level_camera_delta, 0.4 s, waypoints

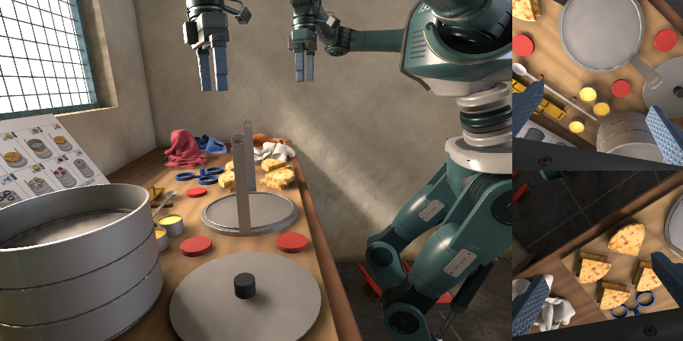R 143 -11 896, 0 100 0, -38 0 -93, 110. L -86 -5 620, 0 100 0, 39 0 -92, 110. Base. Camera 306, -2 28 96, 100 6 0

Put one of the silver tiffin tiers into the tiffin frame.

R499500499500500500500 L499501499500500500500 B544550559
